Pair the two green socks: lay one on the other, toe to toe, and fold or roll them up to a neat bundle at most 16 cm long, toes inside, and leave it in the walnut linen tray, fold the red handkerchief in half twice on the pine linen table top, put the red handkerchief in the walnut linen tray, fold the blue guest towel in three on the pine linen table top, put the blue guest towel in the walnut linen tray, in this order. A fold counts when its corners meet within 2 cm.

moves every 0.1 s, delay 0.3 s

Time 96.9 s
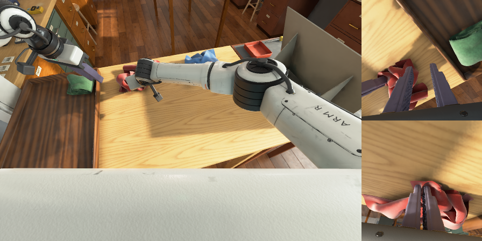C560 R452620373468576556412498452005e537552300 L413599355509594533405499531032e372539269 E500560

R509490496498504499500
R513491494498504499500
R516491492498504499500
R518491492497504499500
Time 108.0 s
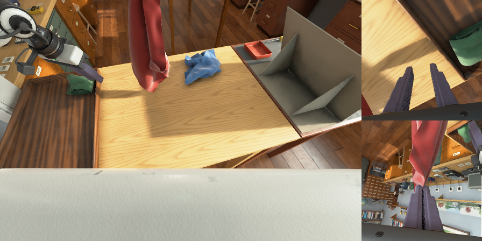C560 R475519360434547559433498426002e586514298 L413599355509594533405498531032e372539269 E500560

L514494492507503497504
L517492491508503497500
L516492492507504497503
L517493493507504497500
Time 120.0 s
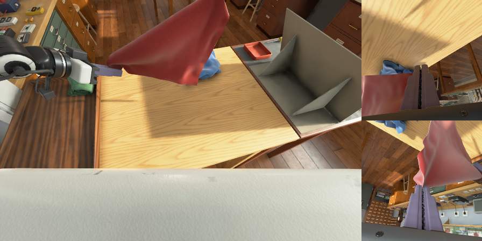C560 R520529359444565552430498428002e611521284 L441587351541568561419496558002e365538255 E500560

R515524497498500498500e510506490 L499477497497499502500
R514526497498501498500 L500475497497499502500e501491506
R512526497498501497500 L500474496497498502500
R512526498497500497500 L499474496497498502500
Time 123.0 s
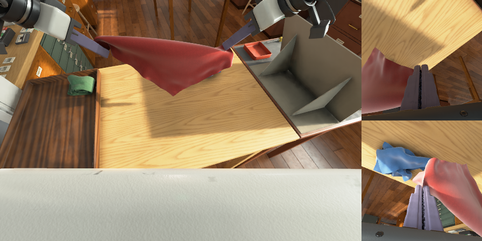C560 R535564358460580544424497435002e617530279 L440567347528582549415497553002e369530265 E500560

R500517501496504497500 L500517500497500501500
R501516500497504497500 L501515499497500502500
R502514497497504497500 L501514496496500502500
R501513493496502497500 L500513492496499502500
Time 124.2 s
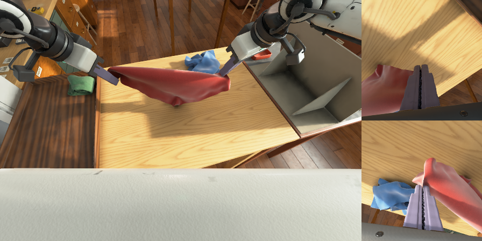C560 R536583349477591534415498448002e613532283 L442586336520591536415498552002e371533268 E500560

R503520482496501497500 L504519480495501503500
R504522482496501498500 L504521480495501503500
R504523481496501498500 L503522480495501502500e501501502
R504523482496501498500e503504497 L503522480495501502500
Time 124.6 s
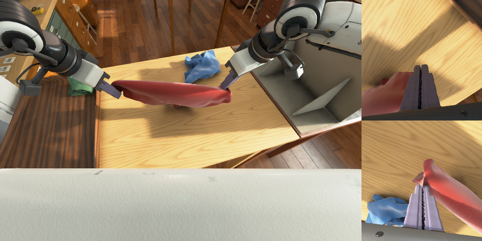C560 R538591340481594529414498450002e615534281 L443593327516594529415498553002e371534268 E500560

R504523482496500497500 L503522480495500503500
R503521483496501497500 L503522481495501503500
R503520482496501497500 L503521481495501503500
R503516482496501498500 L502517481496501502500
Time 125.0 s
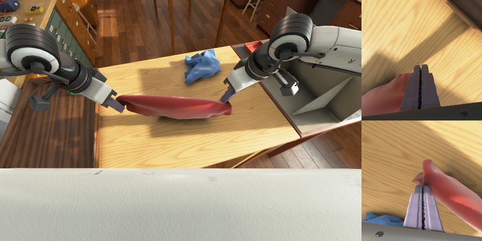C560 R539600333485596523413498451002e616536280 L445602318513597522416499554002e371535268 E500560

R503513482496500498500 L502515481496501502500
R503512482496500498500 L503513482497500502500
R503511482496500498500 L504512483497501502500
R504511481496500498500 L503512482497501501500
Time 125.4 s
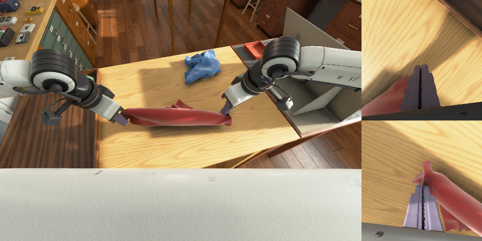C560 R540609325488598518412498452002e616538280 L446610310509598515417499555002e373538271 E500560

R504510482496500498500 L503512482497501501500
R503509483496500498500 L504512483497501502500
R502507484496500498500 L504510485497501502500
R502507484496500498500 L503508485497500501500
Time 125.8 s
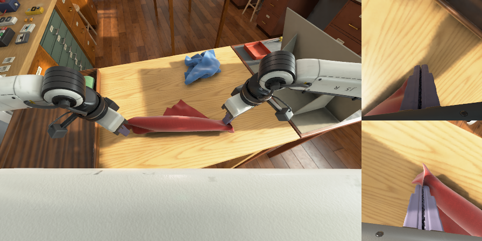C560 R542614317491599512412498452002e617540279 L447615302507599511417499556002e374540272 E500560

R502506486496500497500 L502507486497500501500
R502505490497500498500 L502506489497501502500
R501503495498500499500
hold
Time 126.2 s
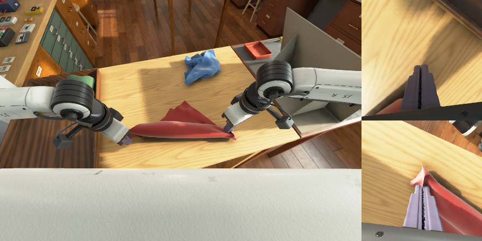C560 R543617310494600506412498452002e617542279 L449620296504600506418500557002e375542273 E500560

L500500500
hold
hold
hold
hold
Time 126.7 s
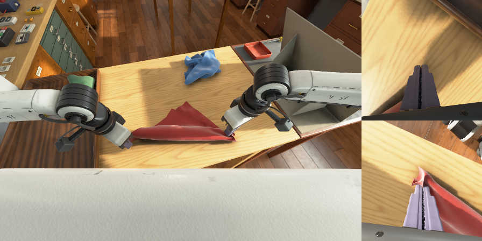C560 R543618308496600504412498452002e616542279 L449621294503600504419500558002e376543275 E500560

R501499501
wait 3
R500501500500500500515
R500501500500500500509
hold
hold
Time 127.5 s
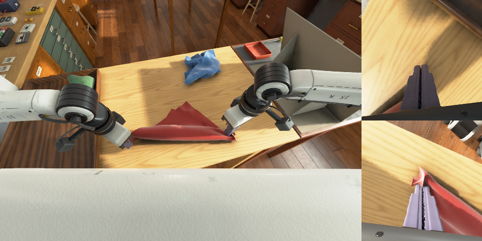C560 R543618309496600504412498452002e616542279 L449621294503600504419500558002e376543275 E500560

hold
hold
R500499500500500500511
hold
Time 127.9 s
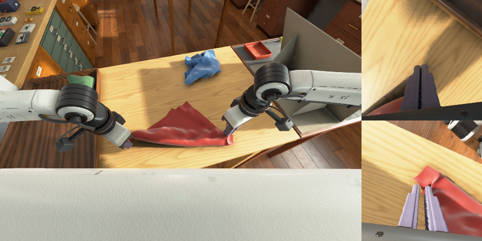C560 R543618309496600504412498452011e616542279 L449621294503600504419500558002e376543275 E500560

R500500500
hold
hold
hold
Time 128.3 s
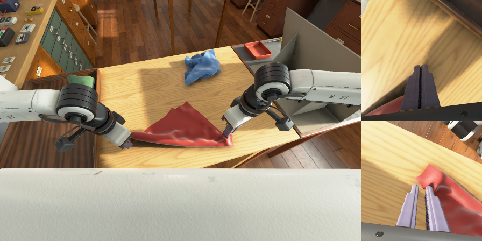C560 R543618309496600504412498452022e616542279 L449621294503600504419500558002e376543275 E500560

R500500500500500500511
hold
hold
hold
R500500500500500500511
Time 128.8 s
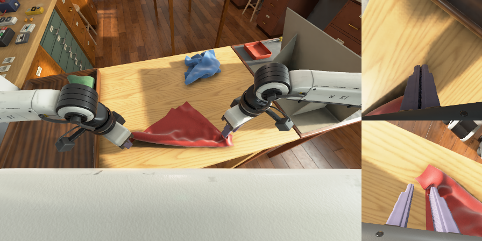C560 R543618309496600504412498452033e616542279 L449621294503600504419500558002e376543275 E500560

hold
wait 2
R500497500
R500492500
R501485501
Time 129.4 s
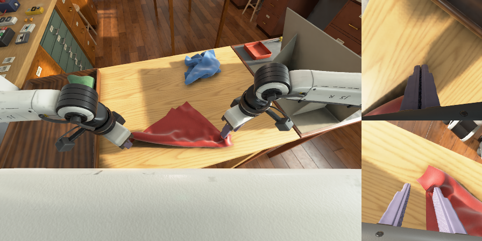C560 R543618309496600504412498452044e616542279 L449621294503600504419500558002e376543275 E500560

R501480501
R500479502
R500482502
R498489504
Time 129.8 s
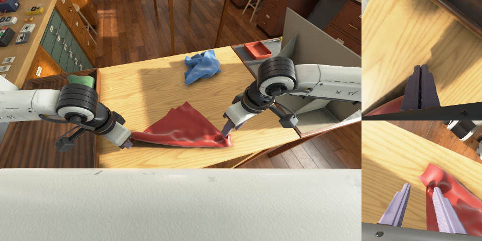C560 R543614309496600504412498452044e617541279 L449621294503600504419500558002e376543275 E500560

R495497507499498500500
R491501510499497499500
R486503514499497499500e485498516
R480503518500496499500
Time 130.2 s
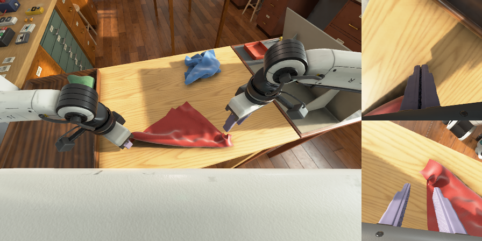C560 R543607310496600504412498452044e617538279 L449621294503600504419500558002e376543275 E500560

R475504521500496500500
R472505523500497500500
R470505524499497500500
R468505525500496500500
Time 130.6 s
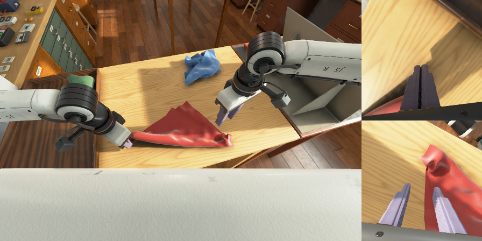C560 R535608317497600502415499447044e610537286 L449620294503600504419500558002e376543275 E500560

R468505526500497500500
R468505525500497499503
R469505524500496500500
R471505523500496500500
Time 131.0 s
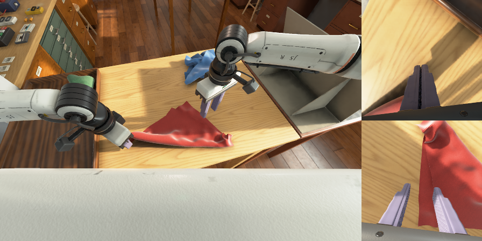C560 R522610328497600501418498443044e596539296 L449620294503600504419500558002e376543275 E500560

R474505522500497500500
R477505519501497500503
R481504516501497500496
R488502511501497500500
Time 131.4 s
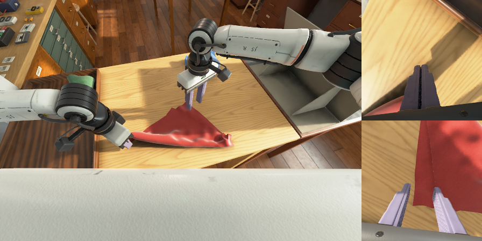C560 R509613338498600499421498438047e580540302 L449620294503600504419500558002e376543275 E500560

R495500505
hold
hold
hold
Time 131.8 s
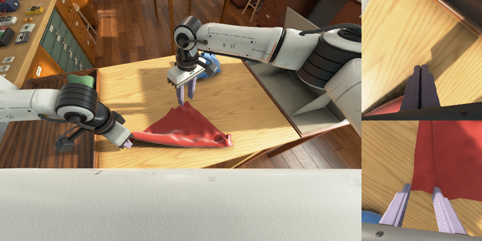C560 R502614344499600499424498435043e569541304 L449620294503600504419500558002e376543275 E500560

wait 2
R500504500
R500508500
R499511500
R498512500
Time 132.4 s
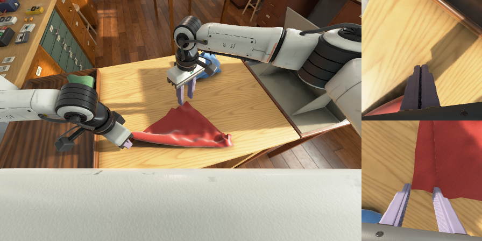C560 R502614344498600500424499435043e569541304 L449620294503600504419500558002e376543275 E500560

R498514500
R499514500
R500512501
R500511501
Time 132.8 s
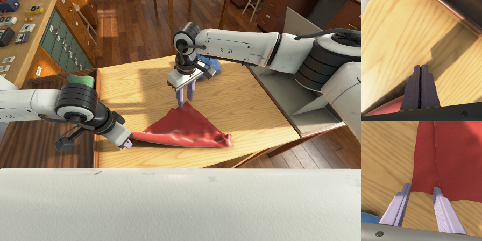C560 R501618344498600499424499435043e568543304 L449620294503600504419500558002e376543275 E500560

R499509500
R499505500
R500504500
hold
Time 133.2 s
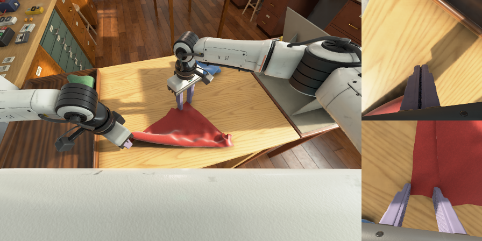C560 R501624344499600499424499435043e567546304 L449620294503600504419500558002e376543275 E500560

hold
R499504499500500500494
R498504498500500500490
R498504497
R497504497500500500490
R497504497
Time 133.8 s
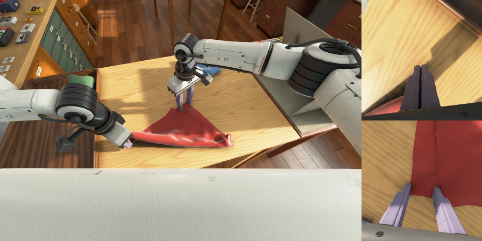C560 R501624344498600499424498435043e566547304 L449620294503600504419500558002e376543275 E500560

R498504497499500499490
R498504497499500499490
R499504498500500500492
R498504497
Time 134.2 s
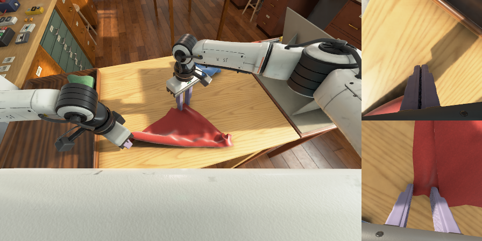C560 R500624344498600500424498435033e566547304 L449620294503600504419500558002e376543275 E500560

R499504497500500500495
R498504497
R498504497499500500497
R498504496
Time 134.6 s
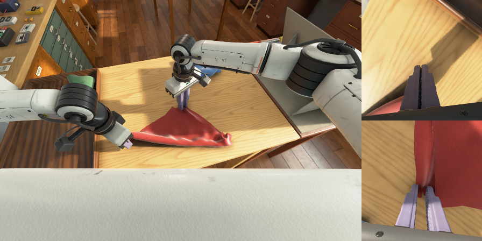C560 R499624343498600500424498435015e566547304 L449620294503600504419500558002e376543275 E500560

R499504497500500500495
R499504497
R499504497
R499504497
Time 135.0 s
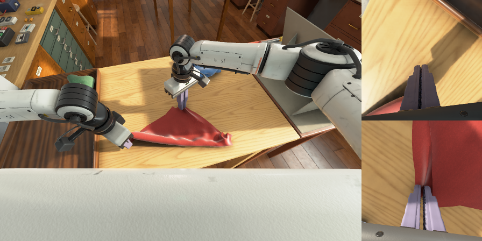C560 R498624342498600499424498435006e565547304 L449620294503600504419500558002e376543275 E500560

hold
hold
hold
hold
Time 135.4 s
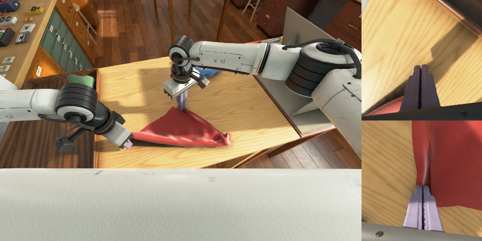C560 R498624342498600500424499435002e565547304 L449620294503600504419500558002e376543275 E500560

hold
R500499499 L500497501
R500494499 L501494502
R501489500 L501493502
R501487500 L501493502
R500487500 L501493502
R500487500 L501494503
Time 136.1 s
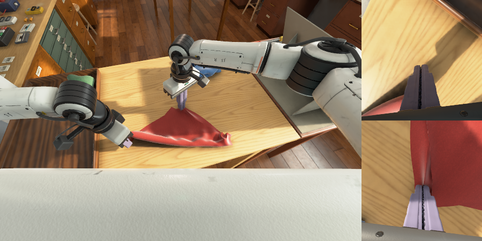C560 R498622341498600500424498435002e565546304 L450619294503600504419500558002e376543275 E500560

R501487500 L501494503
R501487500 L501493502
R501488500 L501493502
R501489500 L501494503
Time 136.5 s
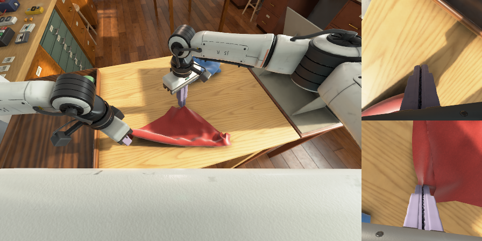C560 R498617341498600500424498435002e566543304 L450616295503600504419500558002e377541276 E500560

R500493500
L500499500
hold
hold
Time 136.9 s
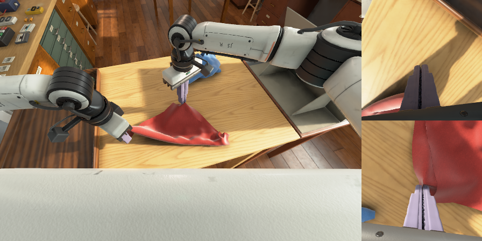C560 R498612341498600500424498435002e567541305 L450613296503600504419500558002e377540276 E500560

hold
R501494499500502501500 L499494502501500499500
R501488498500504502500 L498488503502499499500
R502484498501504502500 L498484503502499499500
R502483497501503502500 L497482504502499499500
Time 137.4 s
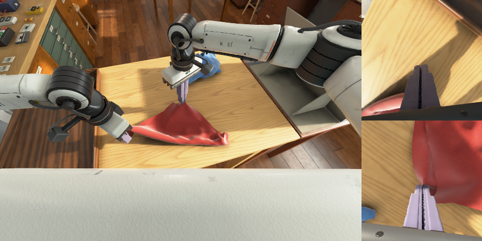C560 R498611341498600499424498435002e567540305 L450613296503600504419500558002e377540276 E500560

R502481497501504503500 L496481505
R502479496500504503500 L495480505502499499500
R503477496500504502500 L495478505502499499500
R502476496501504502500 L496477505502500499500
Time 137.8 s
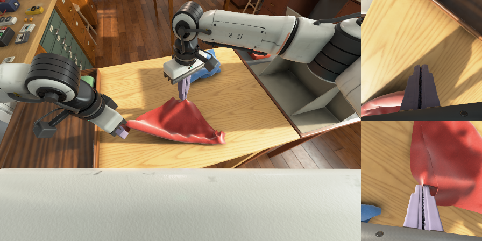C560 R499604340495600501420496440002e571537304 L449605298505600508418499557002e375537274 E500560

R502476495501504503500 L496477506502500499500
R503475496500504503500 L495476506501499499500
R503475496500503503500 L495475506501499499500e495488493
R503475496501503502500 L495476506502499499500
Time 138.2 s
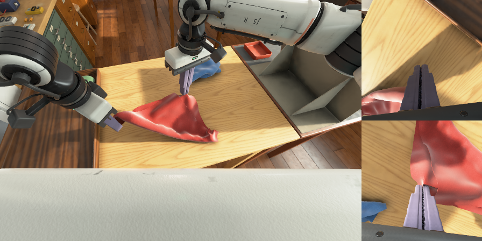C560 R501594338491600503417494445002e575533304 L447596300506599511418499557002e373534271 E500560

R502475496501504502500 L495476506502499499500
R502475495500504503500 L495476506502499499500
R502476496501504503500 L496476507502499498500
R501477497501504502500 L496475508503500498500
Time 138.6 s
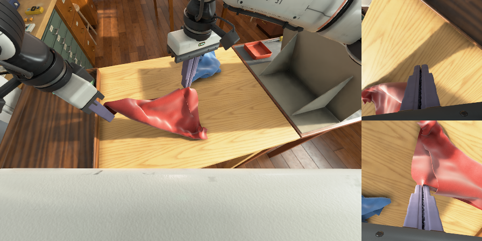C560 R502583337487599505414491449002e580529303 L445585303508599513417499555002e371529268 E500560

R501475497501504502500 L496472508503500499500
R502474496502503502500 L496470509503499499500
R502472495502503503500 L497469510502499498500
R502472495501504503500 L497468510502499498500
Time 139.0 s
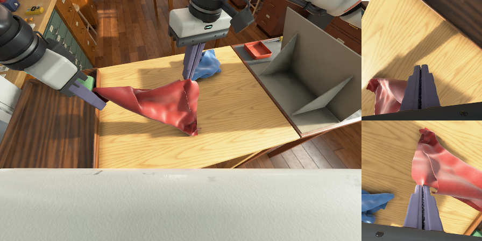C560 R503572335483598507412488454002e583524301 L443574306510598517416499555002e370526266 E500560

R501472496501504502500 L497468510503499499500e502487501
R501473495502503502500 L497469510503499499500
R501474495502503503500 L496472509503499499500
R502476496501504503500 L497475509503500498500
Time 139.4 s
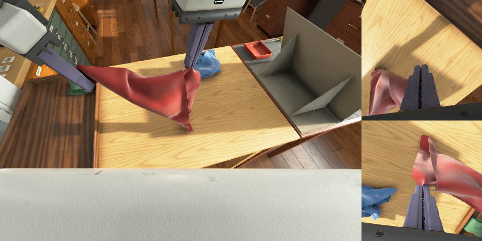C560 R504560333480597511410486459002e585519300 L442560310513597521416500554002e370523266 E500560

R502477497501504502500 L497478508503500498500
R501479497502504502500 L498482507503499499500
R500483497502504503500 L499487505503499499500
R501487498501503502500 L500492503503499499500
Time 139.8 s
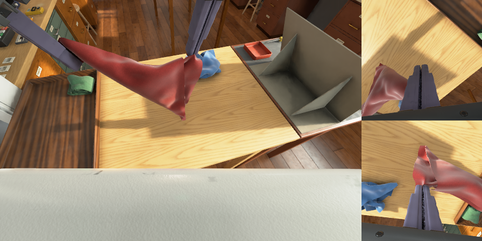C560 R505549331477596515409484463002e587514298 L440548314515596525415499553002e371519266 E500560

R500493499501502501500 L499496502502499499500
hold
R500500500 L500500500
hold
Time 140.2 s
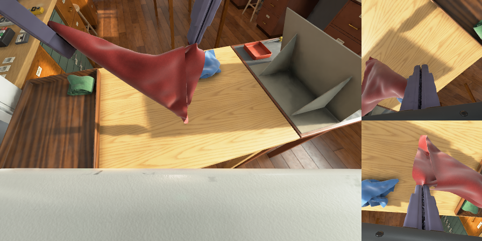C560 R505542330475595519407482467002e588511296 L440543315516594529415498552002e372518266 E500560

hold
hold
hold
hold
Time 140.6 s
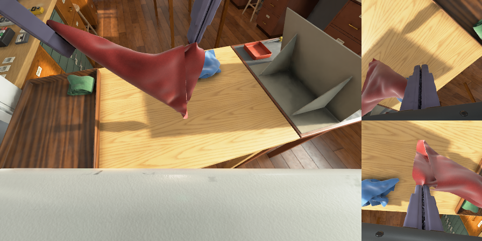C560 R505542330475595519407482468002e588511296 L440543316516594530415498552002e371518266 E500560

hold
hold
hold
hold
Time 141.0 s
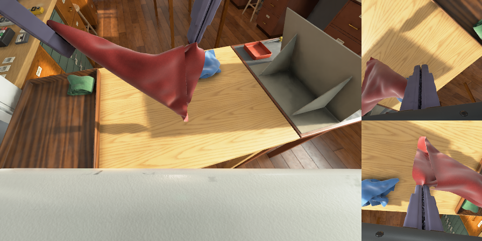C560 R505542330475595519407482468002e588511296 L440543316516594530415498552002e371518266 E500560

hold
hold
hold
hold
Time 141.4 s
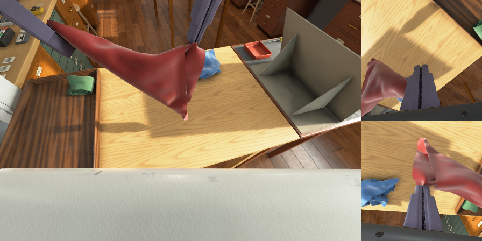C560 R505542330475595519407482468002e588511296 L440543316516594530415498552002e371518266 E500560

R496499532e488498504 L494500531
R492499563 L488500562
R491502573 L486503572e517498525
R494502547 L490502547
R498499516 L496498516
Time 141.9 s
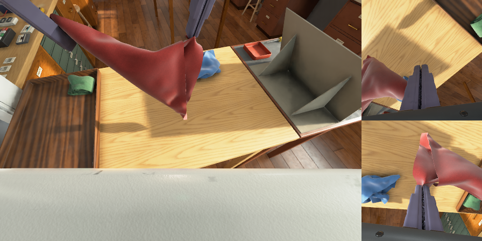C560 R504541339475595519407482468002e586510298 L438543325516594529415499552002e372518269 E500560

hold
R501499499 L500499498
R502501492 L501500493
R504501482 L503499483
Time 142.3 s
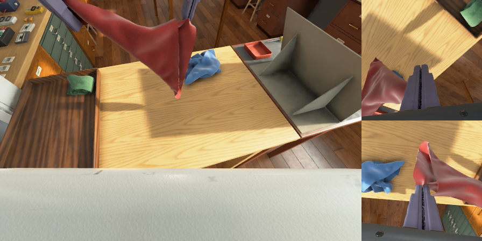C560 R502541355475595519407482468002e575510300 L435543340516594529415498552002e378517275 E500560

R505500477 L504498477
R504499477 L504500476
R504500477 L504501477
R503500477 L504500477
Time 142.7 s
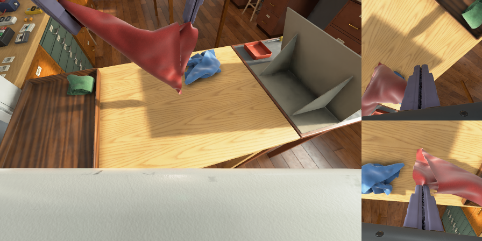C560 R504541350475595520407482468002e578510299 L436543335516594530415498552002e376517273 E500560

R504500476 L504500477
R504500476 L505501477
R503500477 L504501478
R503500479 L503501479
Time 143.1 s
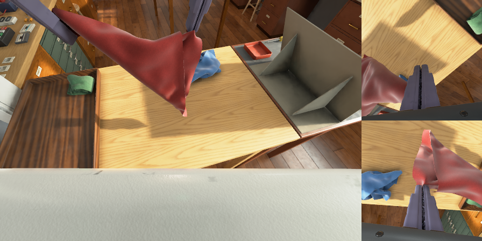C560 R505541340475595520407482468002e584511298 L437543325516594530415498552002e373518269 E500560

R502500487 L501500487
L501500495
R500500500
hold
